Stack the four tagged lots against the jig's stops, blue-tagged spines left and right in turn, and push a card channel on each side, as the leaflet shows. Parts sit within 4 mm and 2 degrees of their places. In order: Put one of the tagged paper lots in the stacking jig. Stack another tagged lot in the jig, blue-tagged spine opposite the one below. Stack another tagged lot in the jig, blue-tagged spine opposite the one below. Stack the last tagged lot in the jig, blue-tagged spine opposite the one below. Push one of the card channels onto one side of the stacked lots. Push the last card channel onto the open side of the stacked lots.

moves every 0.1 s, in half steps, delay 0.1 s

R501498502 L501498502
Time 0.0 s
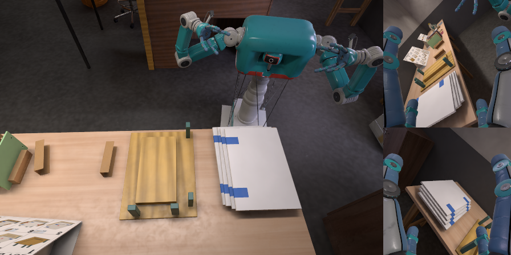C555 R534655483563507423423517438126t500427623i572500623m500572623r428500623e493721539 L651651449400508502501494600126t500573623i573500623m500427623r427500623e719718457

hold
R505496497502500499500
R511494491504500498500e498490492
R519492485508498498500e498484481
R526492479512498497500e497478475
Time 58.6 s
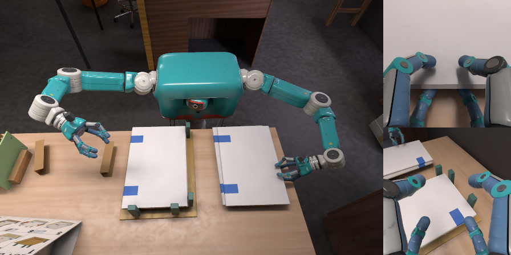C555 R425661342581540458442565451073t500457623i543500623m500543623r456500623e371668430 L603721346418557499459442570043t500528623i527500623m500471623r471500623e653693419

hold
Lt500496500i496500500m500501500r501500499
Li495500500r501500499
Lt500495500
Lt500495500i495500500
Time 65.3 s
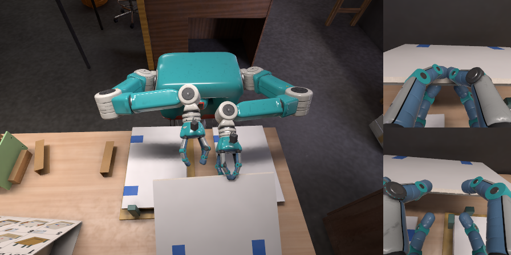C555 R505659326507549413426562528052t500467623i533500623m500533623r467500623e431649381 L535663317504532405430433475013t500506622i506500623m500480620r478500621e602652387

Lt501468467i460503447m504526487r533508480
Lt501468466i460503446m504525487r532508480
L500492504493500503500t501468466i460503446m504525488r532508480
Lt501468466i459503446m504525488r532508480
Lt501468466i459503446m504524489r532508481
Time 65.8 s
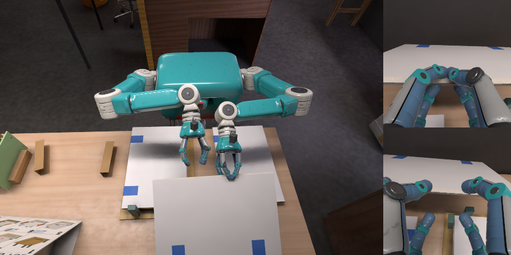C555 R505659326508549413426562528052t500467623i533500623m500533623r467500623e431649381 L535663317503531405430433475013t500506622i506500623m500479621r478500621e602652387

Lt501468466i460503446m504524489r532508481
Lt501468465i460503445m504524489r532509481
Lt501468465i459503445m504523489r532509481
R501502497497502499500 Lt501468465i460503445m504523490r532509481
R505514487494504496500 Lt501468465i460503445m504523490r531509482
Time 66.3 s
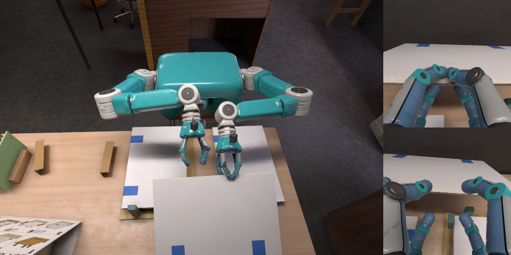C555 R505659326508549413426562528052t500467623i533500623m500533623r467500623e431649381 L535663317503531405430433475013t500506622i506500623m500479621r478500621e603652387

R507524477493504494500 Lt501468465i460503444m504523490r531509482
R506526475492504493500 Lt501468465i460503445m504524490r531509482
R506524475492504493500 Lt501468465i460503445m504524489r532509482
R505522473 L500494504t501468465i460503445m504524489r532509482
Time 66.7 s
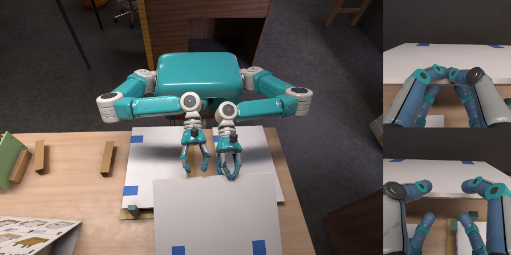C555 R506664321507544411430565527052t500467623i533500623m500533623r467500623e432653379 L535663317503531405430433475013t500506622i506500623m500479621r478500621e603652387

R504516472497502497500 Lt501468465i460503445m504524489r532509482
R504514470 Lt501468465i460503445m504524489r532509482
R503510477 Lt501468465i460503445m504524489r532509482
R500502491500500500500 Lt501468464i460503445m504524488r532509481
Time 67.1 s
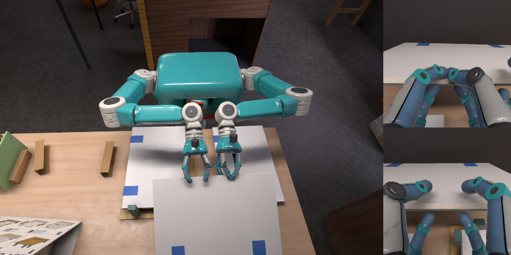C555 R507669315506542409432568527052t500467623i533500623m500533623r467500623e433657376 L535663317503531405430433475013t500506622i506500623m500479621r478500621e603652387

Lt501468464i460503445m504524488r532509481
Lt501468464i460503445m504524488r531509481
Rt500504500i496500500m500496500r504500500 Lt501468465i460504446m504524489r531509482
Lt501468465i460504446m504524489r531509482
Rt500504500i495500500m500496500r504500500 Lt501468465i460504446m504524489r531509482
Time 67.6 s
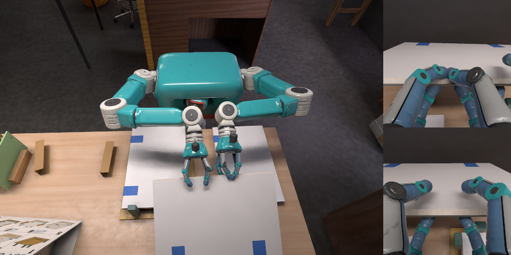C555 R507669313506542409432568527052t500467623i532500623m500532623r467500623e434657376 L535663317503531405430433475013t500506622i506500623m500479621r478500621e603652387

Rt500504500i496500500m500496500r504500500 Lt501468465i460504446m504524489r532509482
Rt500504500i496500500m500496500r504500500 Lt501468465i460504446m504524489r532509482
Rt500504500i496500500m500496500r504500500 Lt501468465i460504446m504524489r532509482
Rt500504500i496500500m500496500r504500500 Lt501468465i460504446m504524489r532509482
Rt500504500i496500500m500496500r504500500 Lt501468465i460504446m504524489r532509482
Rt500504500i496500500m500496500r504500500 Lt501468465i460504446m504524489r532509482
